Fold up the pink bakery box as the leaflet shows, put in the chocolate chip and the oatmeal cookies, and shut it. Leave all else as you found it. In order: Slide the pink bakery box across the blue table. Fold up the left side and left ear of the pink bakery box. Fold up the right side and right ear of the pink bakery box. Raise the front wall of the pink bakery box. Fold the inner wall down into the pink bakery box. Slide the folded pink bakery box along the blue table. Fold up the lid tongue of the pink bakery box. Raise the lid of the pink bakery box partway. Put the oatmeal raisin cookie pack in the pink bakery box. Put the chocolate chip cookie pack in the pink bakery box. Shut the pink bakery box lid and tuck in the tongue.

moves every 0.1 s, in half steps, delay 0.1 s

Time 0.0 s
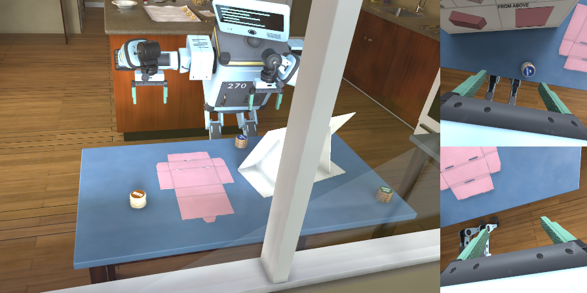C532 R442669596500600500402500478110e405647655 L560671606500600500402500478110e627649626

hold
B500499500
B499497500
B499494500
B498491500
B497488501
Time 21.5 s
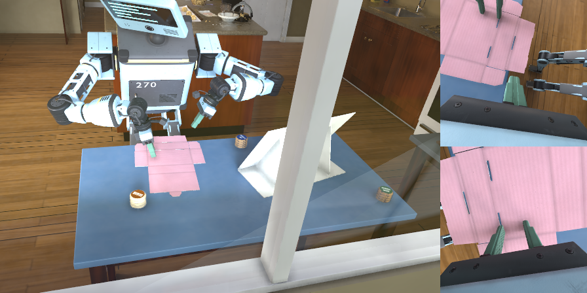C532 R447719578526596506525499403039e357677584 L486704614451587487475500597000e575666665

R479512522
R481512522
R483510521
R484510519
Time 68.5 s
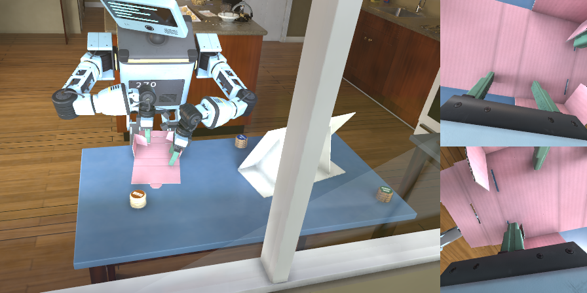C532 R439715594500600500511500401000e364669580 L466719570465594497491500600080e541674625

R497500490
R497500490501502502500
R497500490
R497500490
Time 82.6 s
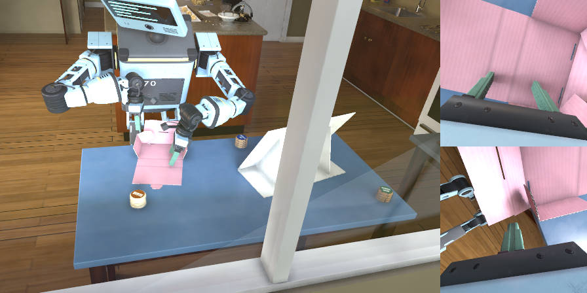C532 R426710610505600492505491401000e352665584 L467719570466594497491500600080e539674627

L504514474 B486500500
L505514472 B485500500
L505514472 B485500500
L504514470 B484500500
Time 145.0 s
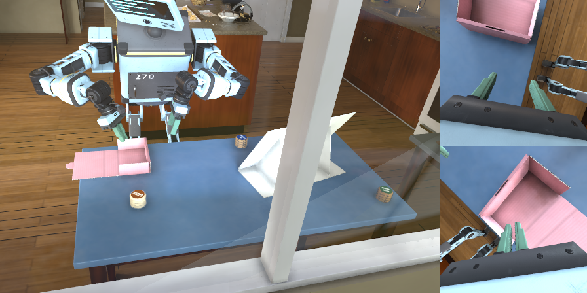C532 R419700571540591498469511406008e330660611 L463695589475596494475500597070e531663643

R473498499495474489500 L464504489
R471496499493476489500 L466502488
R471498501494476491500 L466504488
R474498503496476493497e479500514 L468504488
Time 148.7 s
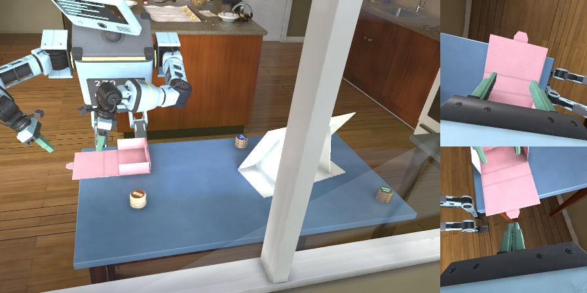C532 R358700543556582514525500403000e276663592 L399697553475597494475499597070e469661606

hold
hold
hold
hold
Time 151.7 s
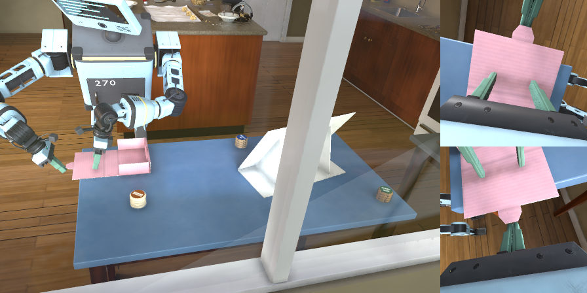C532 R365725546555582514525500403000e280673592 L394718553475597494475500597070e465672608

L498510499
L498512501
hold
R499502498
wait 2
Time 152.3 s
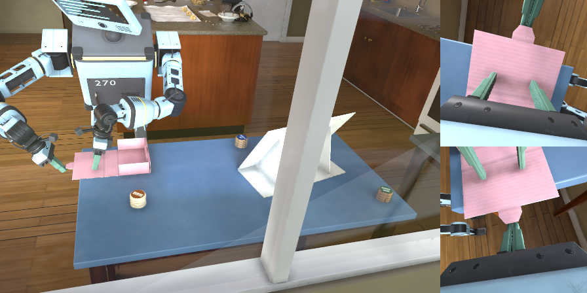C532 R366725546555582514525500403000e280673592 L393719553475596493475500597070e464672608

hold
R505496503
R510492506
R509486504
R504484501 L498510501
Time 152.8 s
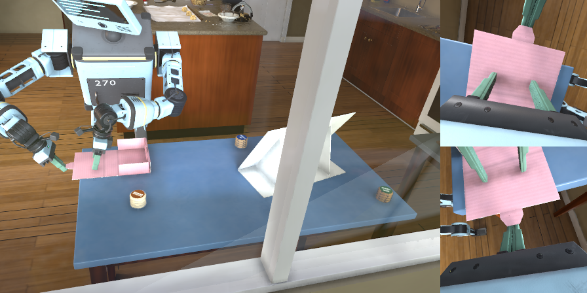C532 R366724547555582514525500403000e280673592 L393719553475597493475500597070e464672608

R504480501
R505480503
R505480503
R507482502499500502500
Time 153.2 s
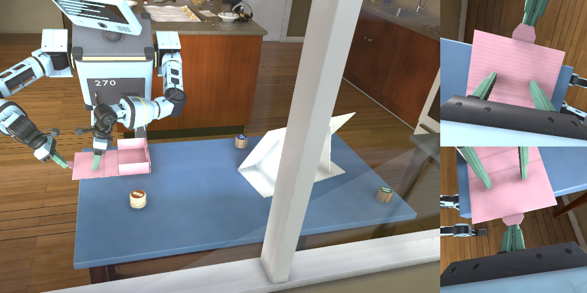C532 R368719547555582514525500403000e280672591 L393719553475597494475500597070e464672608

R510484499498500507500
R512488499498500509500
R513492501498500509500
R511494501498498509500
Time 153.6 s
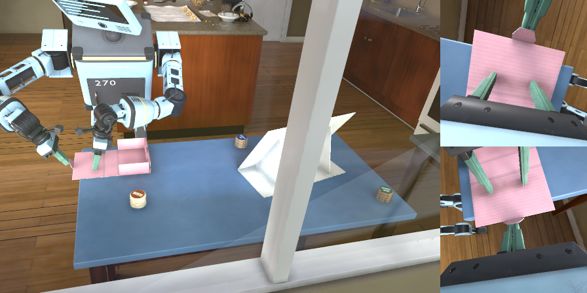C532 R370716547551585513525500403000e282670590 L393719553475597494475500597070e464672608

R509496502498498509500
R508498500499500511500
R509500502497500511500
R507502502496500509500
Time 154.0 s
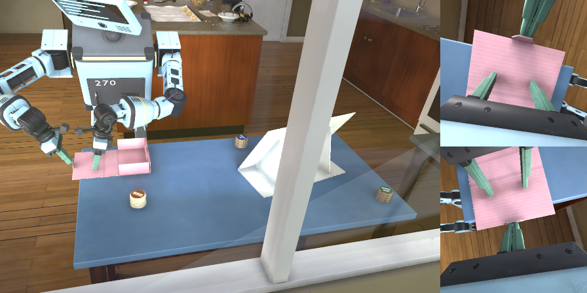C532 R372715548544589512526500403000e285669587 L393719553475597494475500597070e464672608

R507502502498500509500
R507500502498500509500
R506500500496500509500
R504502501496500509500
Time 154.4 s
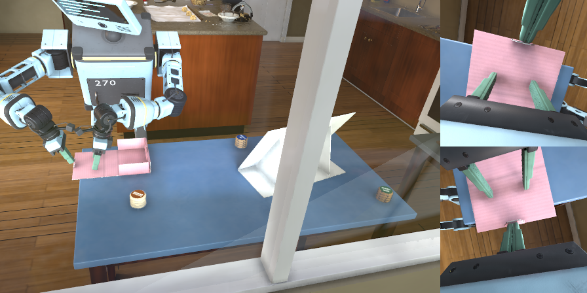C532 R373715548538592510526500403000e287668586 L393719553475597494475500597070e464672608

R504502501498500509500
R504502499498500509500
R504502499498500509500
R502502499498500509500
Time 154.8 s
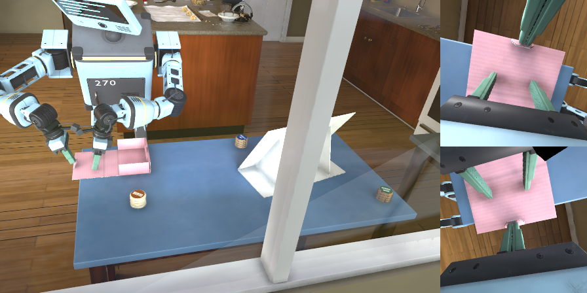C532 R374716549532594508526500403000e290667584 L393719553475597493475500597070e464672608

R502502501498500507500e507490494
R502500501500500506500
R502500499500500506500
R502502499499500504500
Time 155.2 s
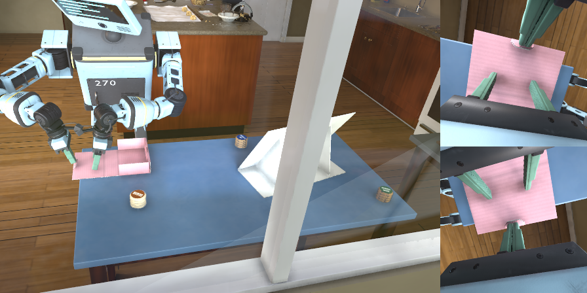C532 R375716549527596507526500403000e292665582 L393719553475597493475500597070e464672608

hold
hold
hold
R499502498499500502500
R501502498499500504500
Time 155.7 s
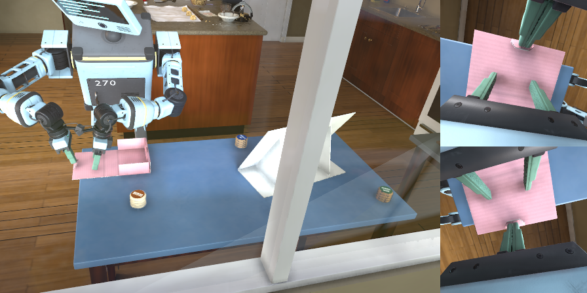C532 R375716549525596507525500403000e293665582 L393719553475597493475500597070e464672608

R504504499499500504500
R504504499499500504500
R504504499499500504500
R504504499499500504500
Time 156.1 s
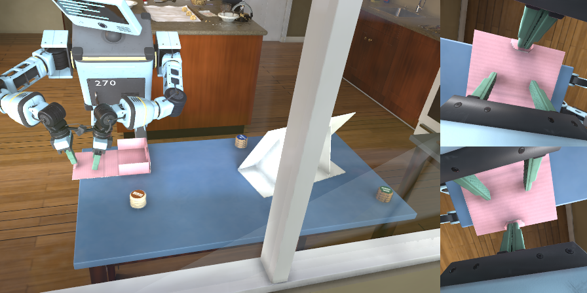C532 R375716549522597506526500403000e294664581 L393719553475597493475500597070e464672608

R502504499499500504500
R500504500499502504500
R502506499500502506500
R502506499500500506500
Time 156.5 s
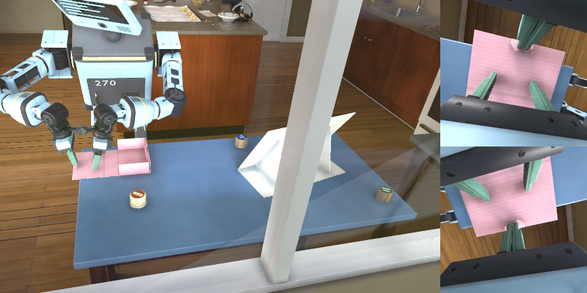C532 R376717549519598505525500403000e296664580 L393719553475597493475500597070e464672608

R502504499499500504500
R502504499499500504500
R502506499499500504500
R502506499499500504500
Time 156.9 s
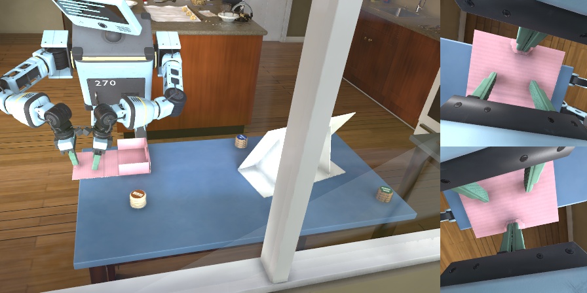C532 R376718549515599505525501403000e298664580 L393719553475597493475500597070e464672608

R502504499499500502500
hold
hold
hold
R498498499501500498500
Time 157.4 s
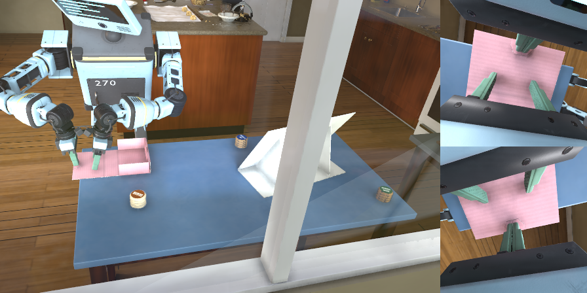C532 R377718549513599504525500403000e299664579 L393719553475597493475500597070e464672608

R495494497500500494500
R495492497502500491500
R493492498502500491500
R493492498502500491500
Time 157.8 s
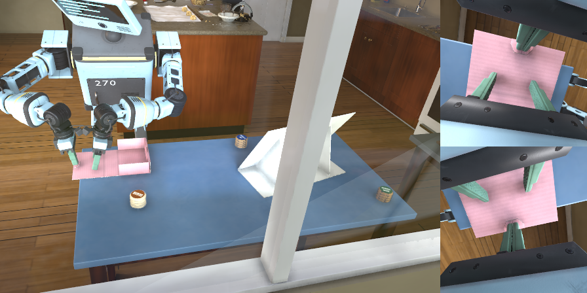C532 R376717549517598504525500403000e297664580 L393719553475597493475500597070e464672608

R491494498504498491500
R491496498503498489500
R491498496503500489500
R491498496503500489500
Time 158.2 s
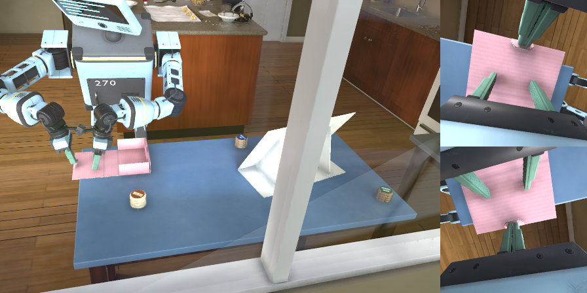C532 R374716548524597506526500403000e293665582 L393719553475597493475500597070e464672608

R489498497503500489500
R487500497503500487500
R484500496503500487500
R479504497505500486500
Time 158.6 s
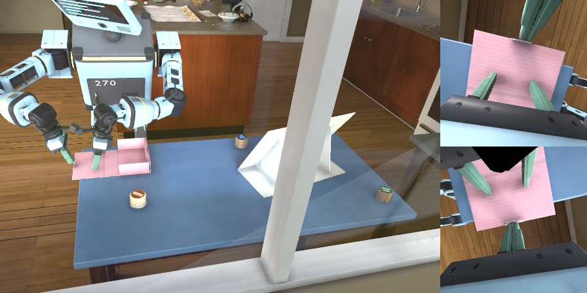C532 R372715548532594508526500403000e289666584 L393719553475597493475500597070e464672608

R477510500505500486500
R482510503505500488500
R487510507503500489500
R492508519503500489500
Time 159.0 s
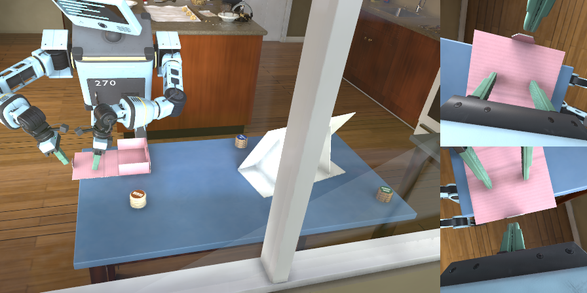C532 R368717548541590511526500403000e283668588 L393719553475597493475500597070e464672608

R492508531503500489500
R492504539502500491500e467496523
R490504542502500491500
R494504533504500491500
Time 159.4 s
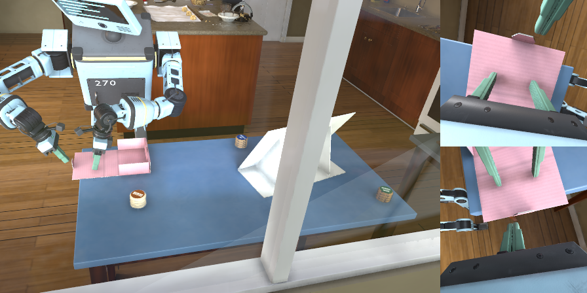C532 R366718554548587513526500403000e277669593 L393719553475597494475500597070e464672608

R498508523504500491500
R502514514502500493500
R503522510501500496500
R505524505501500496500
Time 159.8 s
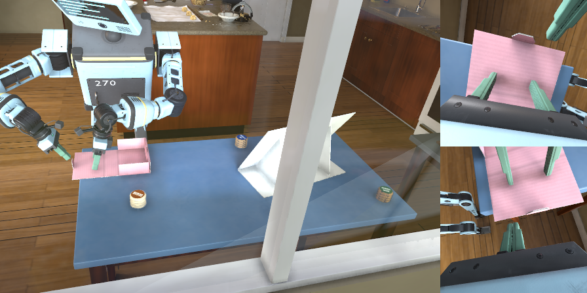C532 R366719560553584514525500403000e273669596 L393719553475597493475500597070e464672608

R506522500501500496500
R511518501
R515514502
hold
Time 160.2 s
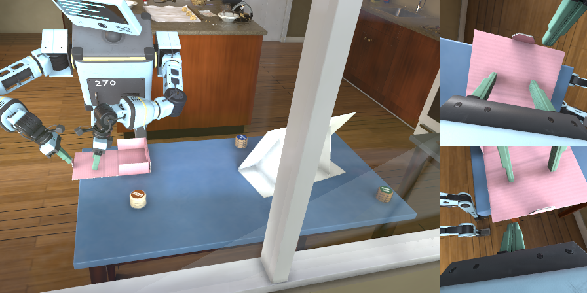C532 R367724561555582514525500403000e274672597 L393719553475597494475500597070e464672608

R504502499
R500500500
hold
L500498500
L502490501
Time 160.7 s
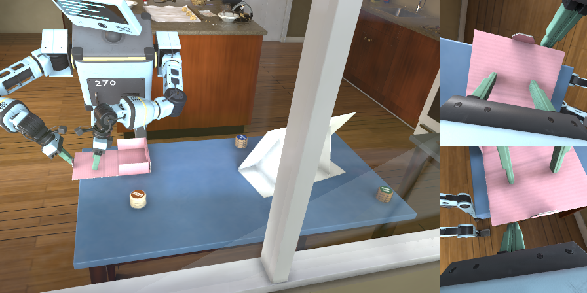C532 R368725561555582514525500403000e274673596 L393719553475597494475500597070e464672608

L505480503
L509478504
L514480505500500500503
L522486505499500502500
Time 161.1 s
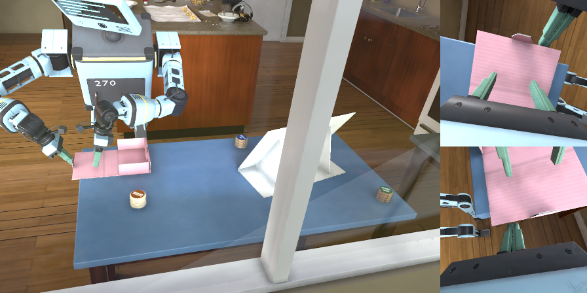C532 R368725561555582514525500403000e274673596 L394716553475596494475500597070e466671608

L529492507499500504500
L540496510500500506500
L551498513498500507505
L555498514498500507500
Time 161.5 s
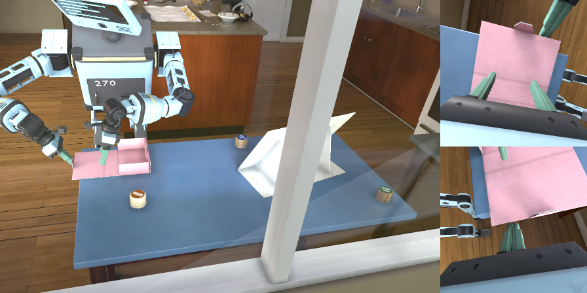C532 R368725561555582514525500403000e274673596 L402713555471596493475500597078e473672610

L557498514500500506503
L555498512499500504500
L553498513499500504504e550500526
L554500515
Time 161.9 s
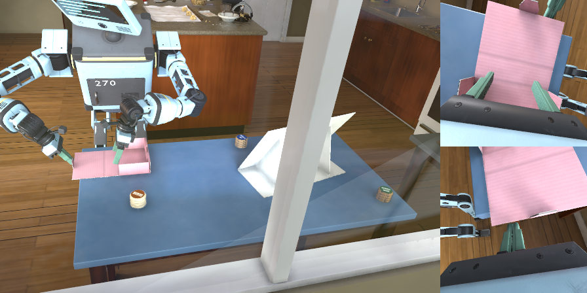C532 R368725561555582514525500403000e274673596 L412713558468594491475500597081e485674615

L554502515501500502500
L549504514501500504500
L546506511499500504505
L538506511
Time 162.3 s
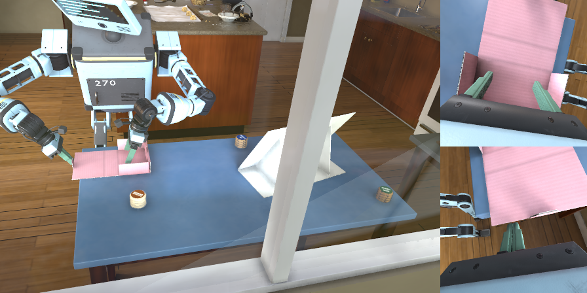C532 R368725561555582514525500403000e274672596 L425713561465593491475500597090e495675621

L530506511
L522512507
L516520504
L509516502
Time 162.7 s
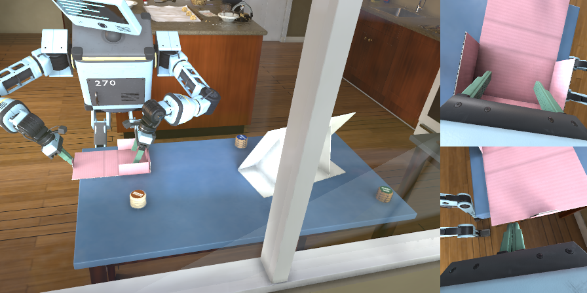C532 R368725561555582514525500403000e274672596 L431715563464593491475500597090e500676625

hold
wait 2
L498504501
L498508499
L496510499
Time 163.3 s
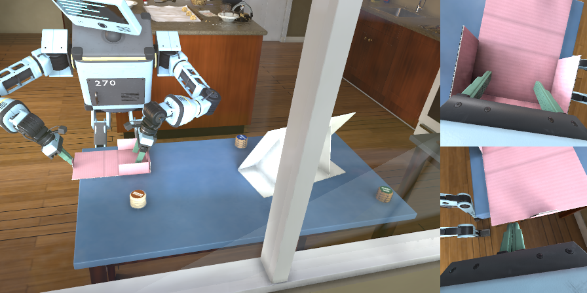C532 R368725561555582514525500403000e274672596 L431717563464593491475500597090e500677626

L496508499
L496508499
L498508499
L498510499
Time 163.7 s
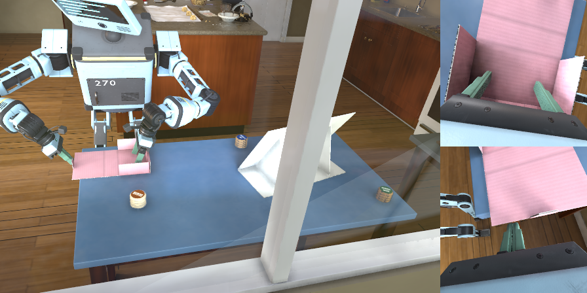C532 R368725561555582514525500403000e274672596 L431719563464593491475500597090e500678626

hold
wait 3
R506496500502500499500
R513492501
R515488500
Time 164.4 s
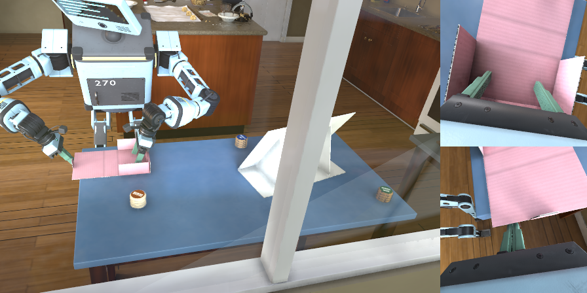C532 R369725561555582515525500403000e275672596 L431719563464593491475500597090e499678626

R511486501
R511480501
R509478502
R509476502
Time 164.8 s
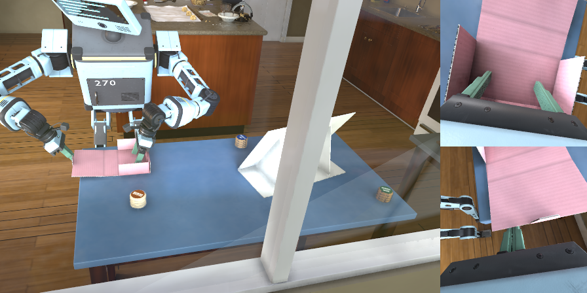C532 R371721561555582515525500403000e276672595 L431719563465593491475500597090e499678626

R506476500
R506474500
R507472502
R507470502
